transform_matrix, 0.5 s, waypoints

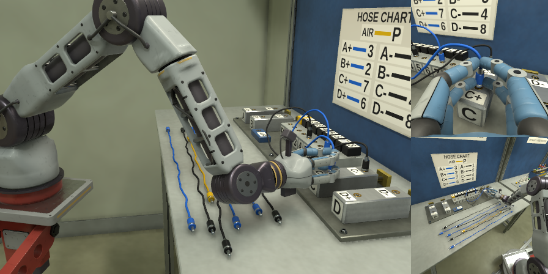R 336 -746 92, 65 -76 0, -75 -65 8, 0, tips 18 -6 147, 18 7 147, -18 12 147, -18 -13 146. Base. Camera -469 -620 402, 93 18 -32, 19 -98 0
matrix: 0.062 -0.754 0.654 0.336 0.048 -0.652 -0.756 -0.746 0.997 0.078 -0.004 0.092; gripper: 0.000; thumb: 0.018 -0.006 0.147; index: 0.018 0.007 0.147; middle: -0.018 0.012 0.147; ring: -0.018 -0.013 0.146
base: 0.000 0.000 0.000

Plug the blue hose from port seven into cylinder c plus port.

matrix: 0.064 -0.754 0.654 0.337 0.040 -0.653 -0.757 -0.746 0.997 0.075 -0.012 0.080; thumb: 0.018 0.001 0.144; index: 0.018 -0.002 0.143; middle: -0.018 0.004 0.143; ring: -0.018 -0.007 0.144
